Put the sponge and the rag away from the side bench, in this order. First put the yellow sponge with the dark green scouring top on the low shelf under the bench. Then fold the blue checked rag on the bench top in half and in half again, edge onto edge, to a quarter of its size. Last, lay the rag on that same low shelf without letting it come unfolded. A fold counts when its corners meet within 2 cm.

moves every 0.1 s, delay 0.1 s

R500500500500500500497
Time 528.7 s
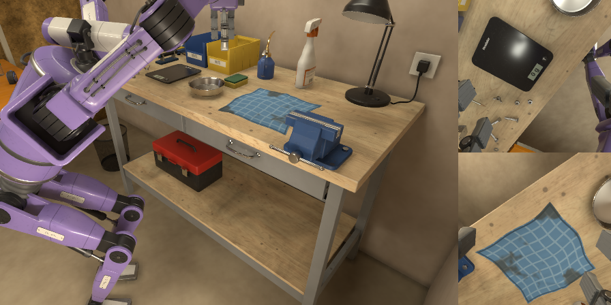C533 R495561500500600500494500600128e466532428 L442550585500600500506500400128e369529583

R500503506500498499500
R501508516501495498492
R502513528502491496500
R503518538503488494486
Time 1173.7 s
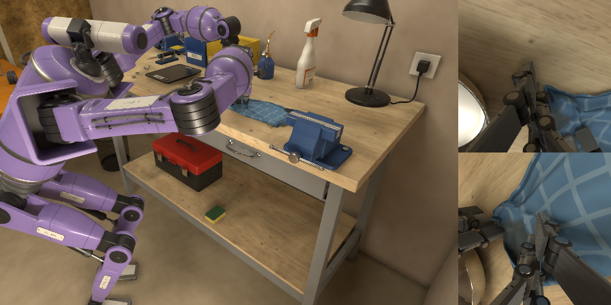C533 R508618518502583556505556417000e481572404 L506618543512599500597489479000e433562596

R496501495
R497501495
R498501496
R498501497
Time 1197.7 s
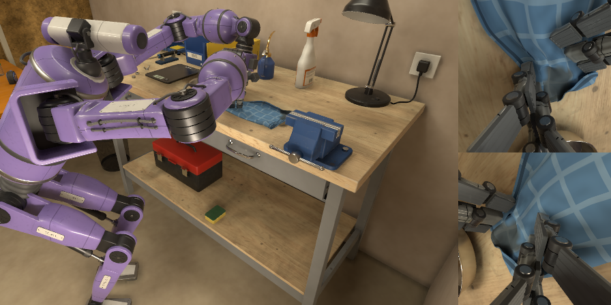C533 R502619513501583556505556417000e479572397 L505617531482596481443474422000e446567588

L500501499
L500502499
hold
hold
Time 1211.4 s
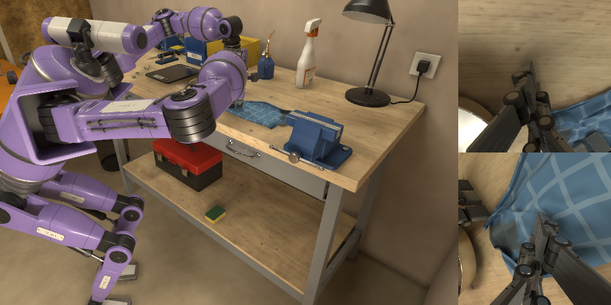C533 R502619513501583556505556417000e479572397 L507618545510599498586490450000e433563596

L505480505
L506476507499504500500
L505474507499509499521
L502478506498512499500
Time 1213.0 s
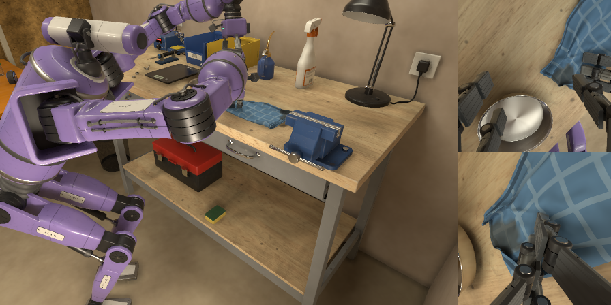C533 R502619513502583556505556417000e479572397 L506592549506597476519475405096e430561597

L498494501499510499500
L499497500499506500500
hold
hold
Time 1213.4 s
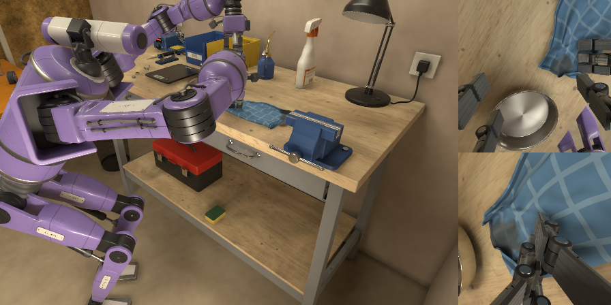C533 R502619513502583556505556417000e479572397 L505590549503596473506473404102e430561597

hold
hold
L501503498500503500489
L503506495500506500470
L505509493501508500500
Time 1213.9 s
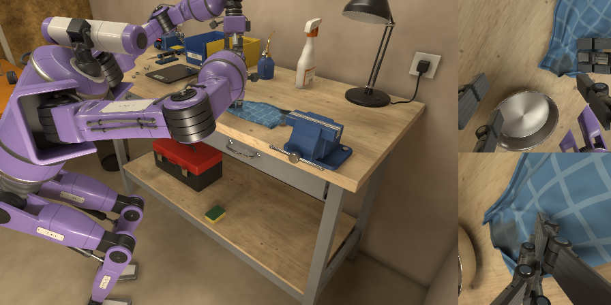C533 R502619513502583556505556417000e479572397 L505591549503596473503473404102e431561597

L506511492501511500460
L506512491500512501460
L506512492500512501460e511500493
L506511492500511501460
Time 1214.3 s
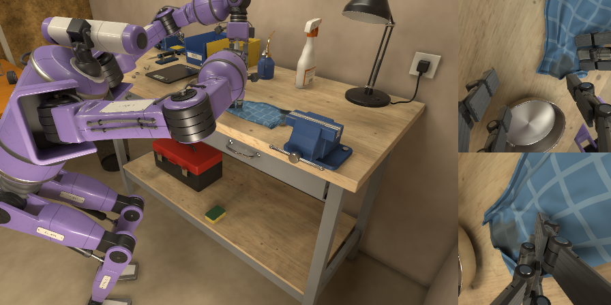C533 R502619513502583556505556417000e479572397 L508596545497596474487474404071e435562594

L505510492500511500460
L504511492500511500460
L503511492500511500460
L501512491500513501460
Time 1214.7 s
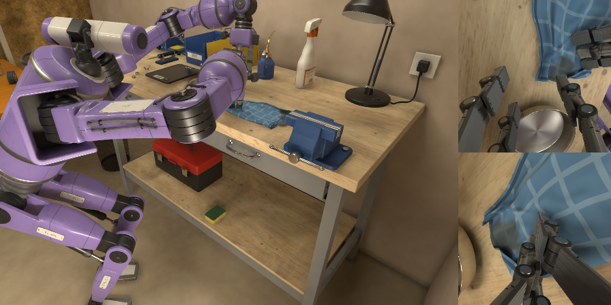C533 R502619513502583556505556417000e479572397 L510601542492596475471473408048e440563591

L500513490500515501460
L499514489499516501500
L496515488498516502500
L494516488498515502500
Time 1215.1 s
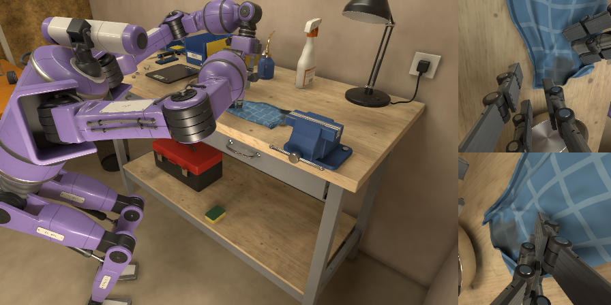C533 R502619512502583556505556417000e479572397 L509607537485596477451472417017e445565589

L494515490498513501500
L495514493498508501500e501503500
L496512495e499500501
L497510496500501500500
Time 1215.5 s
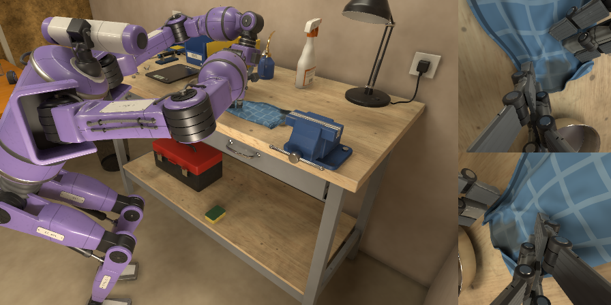C533 R502619513502583556505556417000e479572397 L507613533479595477439469427000e447568587

L497509498
L499508499
L500505499
L499502499
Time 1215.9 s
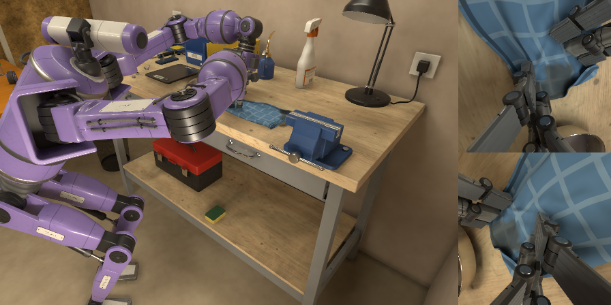C533 R502619513501583556505556417000e479572397 L506617532479595477439469427000e447568588

hold
hold
hold
L501501500
L501502500
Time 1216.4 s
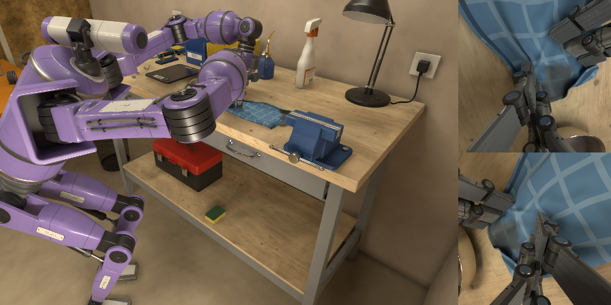C533 R502619512501583556505556417000e479572397 L506617532479595477439469427000e447569588

L500503500
hold
L500502500
L500502500
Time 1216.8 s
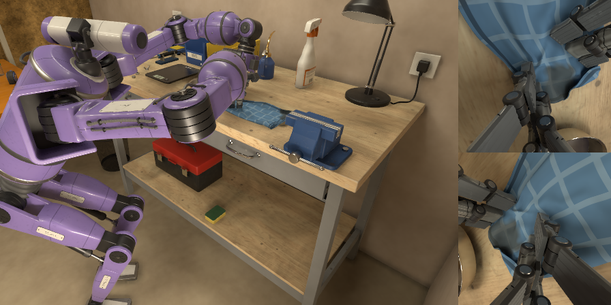C533 R502619513501583556505556417000e479572397 L506618532479595477439469427000e447569588

L500502500
L500502501
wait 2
R499499500 L500502500
R498498501 L500503500
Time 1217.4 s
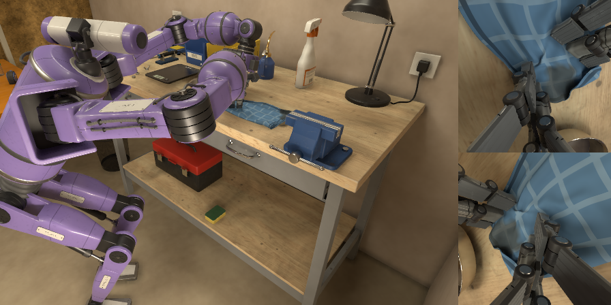C533 R502619512502583556505556417000e479572397 L506618532479595477439469427000e447569588

R496498503
R494499504
R493500505 L500504500
R493500505
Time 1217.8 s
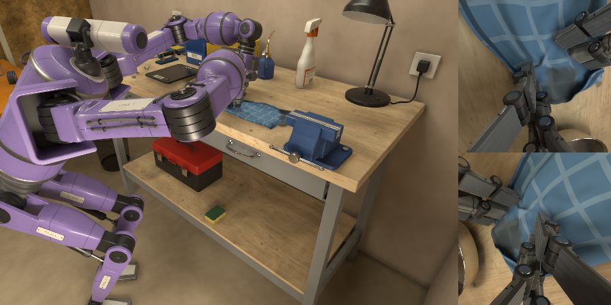C533 R501618513502583556505556417000e479571397 L506618532479595477439469427000e447569588

R492500504
R492500503
R492501503
R492501504
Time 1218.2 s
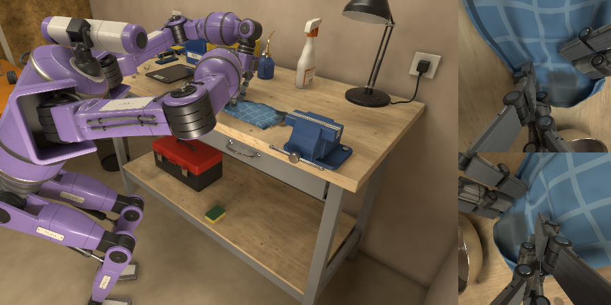C533 R497618515502583556505556417000e479570398 L506618532479595477439469427000e447569588

R492501503
R492501502
R492501502
R492501502
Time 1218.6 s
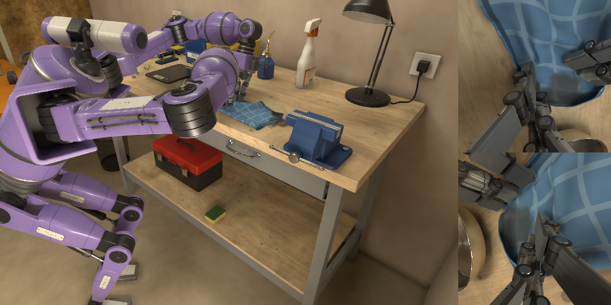C533 R493618516502583556505556417000e479570399 L506618532479595477439469427000e447569588

R492501503
R492501503
R493500502
R495500501
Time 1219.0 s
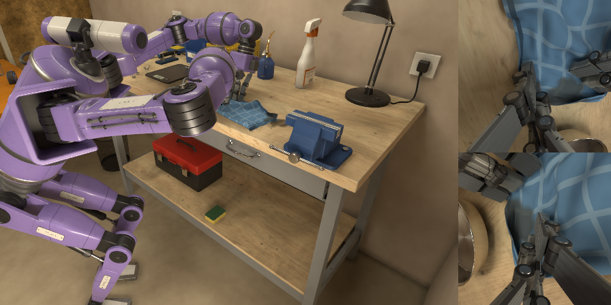C533 R490618517502583556505556417000e479569399 L506618532479595477439469427000e447569588

hold
hold
hold
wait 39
R500496500
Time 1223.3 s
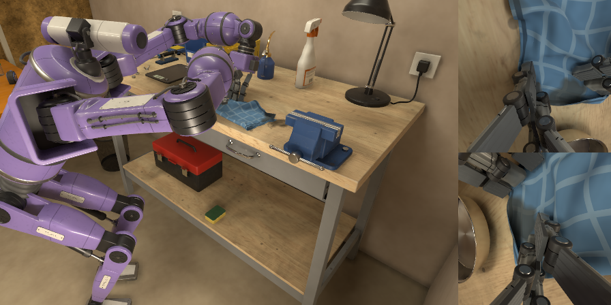C533 R489618518502583556505556417000e479569399 L506618532479595477439469427000e447569588

R502491498
R504485497
R507481495499501500517
R513479490496504501500
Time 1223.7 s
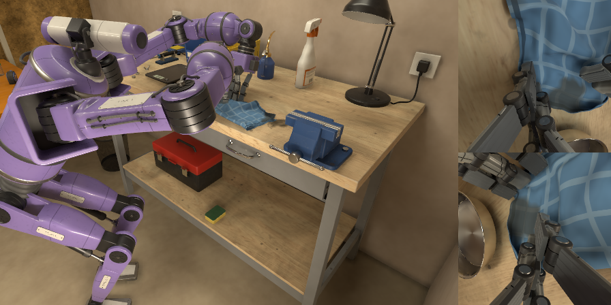C533 R490613517502583556505556417000e479568399 L506619532479595477439469427000e447569588

R520477485494507502536
R524476482493509502500e494479502
R526477480492510503540 L500504500
R526477480491510503530
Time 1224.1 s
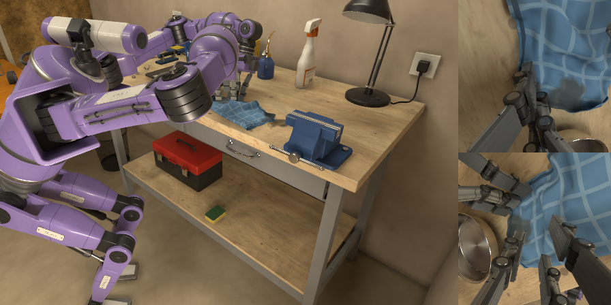C533 R498603510505588548494548412035e477561399 L506619532479595477439469427000e447569588

R526478480491510503529
R527478480491510502500 L500503500
R527477480491510502529
R526477481491510502500
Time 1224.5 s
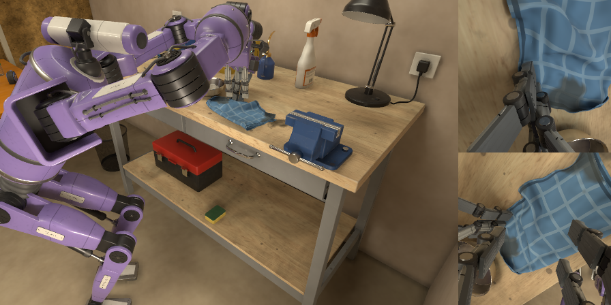C533 R510593500507593535478535409075e475554402 L506619532479595477439469427000e447569588

R525478482491510502522
R521482484493508502500
R516487488495506501500 L500504500
R509494494497503500500
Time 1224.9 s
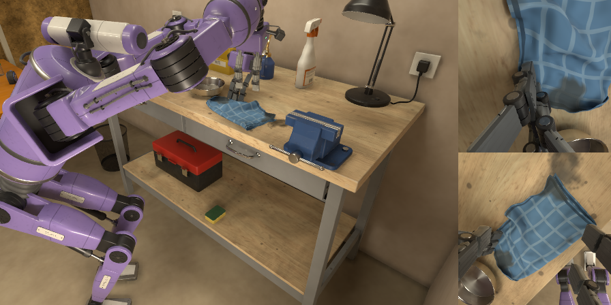C533 R520584493507597523465524409103e474548408 L506619532479595477439469427000e447569588

R503498499498501500500
hold
hold
L500503500
hold
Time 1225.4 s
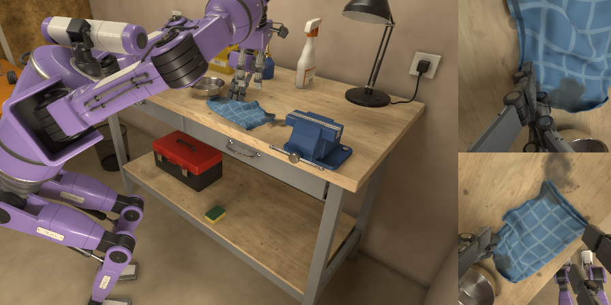C533 R521583492507598521464522409103e474547411 L506619532479595477439469427000e447569588

R501501501
hold
R501501500
R501501500
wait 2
R505506500500503500494
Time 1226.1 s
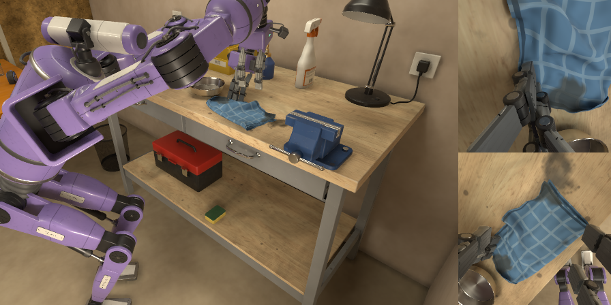C533 R521583492507598521464522409103e474547411 L506619532479595477439469427000e447569588

R511513499500508500484
R517520498499512500500
R520524497499514500473
R522525498500514500500
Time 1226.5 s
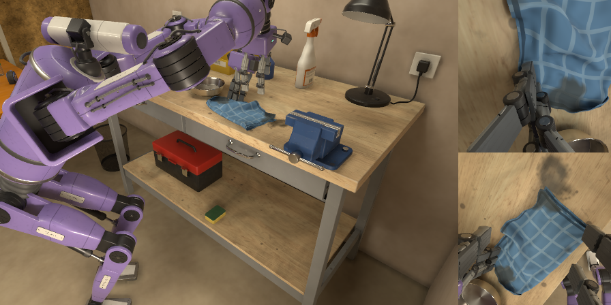C533 R526588491509598519454521414103e475549411 L506619532479595477439469427000e447569588

R522525497499514500472
R518521498499512499500
R512515499499509499500
R507508499500505500500
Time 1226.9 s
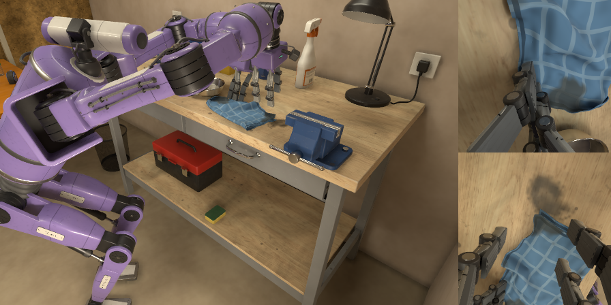C533 R535598490513598516437520425070e478553414 L506619532479595477439469427000e447569588

hold
hold
hold
hold
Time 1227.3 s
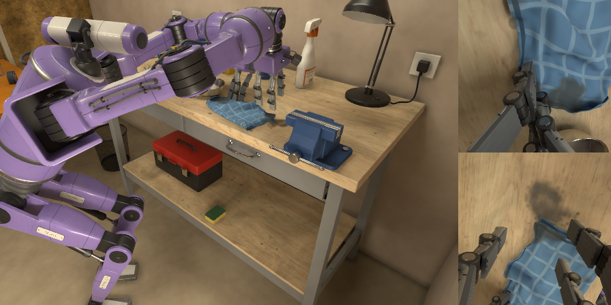C533 R536600490513598515434520428070e478554414 L506619532479595477439469427000e447569588

hold
R500499500 L500504500
hold
R500500500
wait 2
R499501500499496500495
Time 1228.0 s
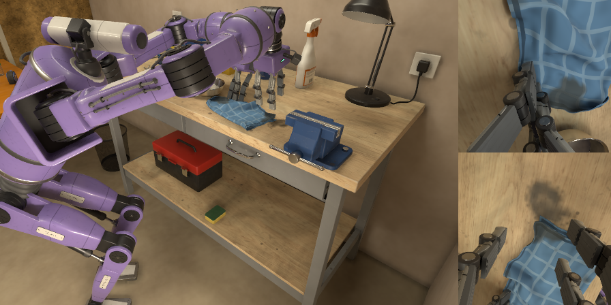C533 R536600490513598515434520428070e478554414 L506619532479595477439469427000e447569588

R498502500497492500487
R498503500496488500500
R498504500495485500481
R497504499494484500500
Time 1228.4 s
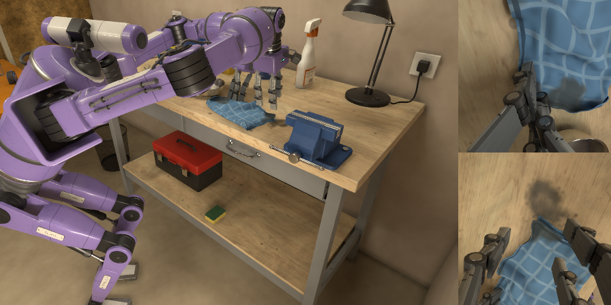C533 R535601490512598513443518420057e478554415 L506619532479595477439469427000e447569588

R496504499494484500490e500497507
R496504499495484500500
R497503499495484500490
R497504499494484500500
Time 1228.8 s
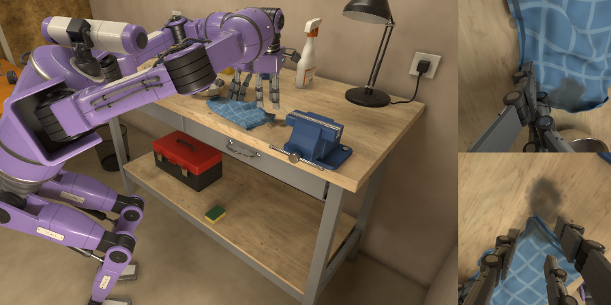C533 R534602489510599507464510407040e478554418 L506619532479595477439469427000e447569588

R497504500494484500489
R497504500494484501500
R497504499495484501487
R497505499495484500500
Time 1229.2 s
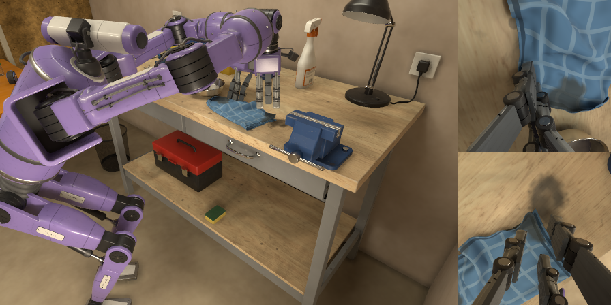C533 R532604489508600501489502401022e479554421 L506619532479595477439469427000e447569588

R497505500495484500486
R497505500495483500500 L500503500
R497505499495483501500
R498506499495484501500
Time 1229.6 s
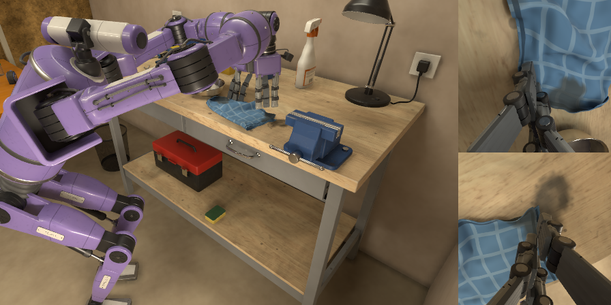C533 R531606489509600495514494401000e479555422 L506619532479595477439469427000e447569588

R498507500495484501500
R497509500496484501500
R498511500497484502500
R498514500497485503500
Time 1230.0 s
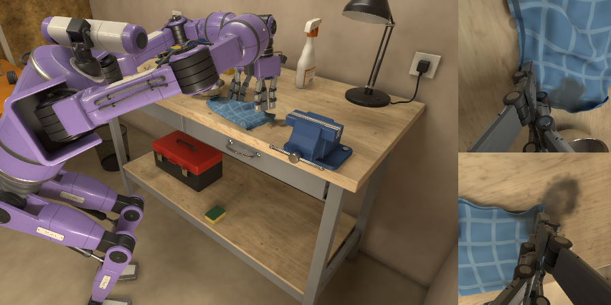C533 R529609489509599490539488409000e480556423 L506619532479595477439469427000e447569588

R499515500497487503500
R499513500498492501500
R500511500500497500500
R500509500
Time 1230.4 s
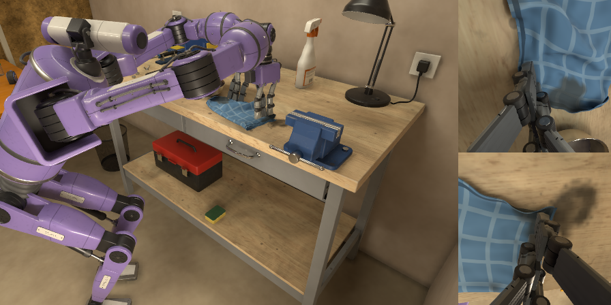C533 R529615489508599488556486418000e481560424 L506619532479595477439469427000e447569588

R500506500
R500503500
hold
hold
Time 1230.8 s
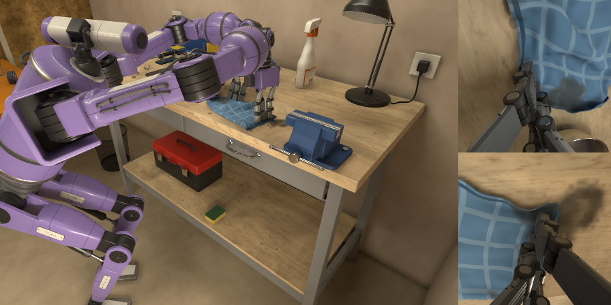C533 R528618489508599489556486418000e481561423 L506619532479595477439469427000e447569588

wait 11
R501501501
hold
R500502500
R500502500
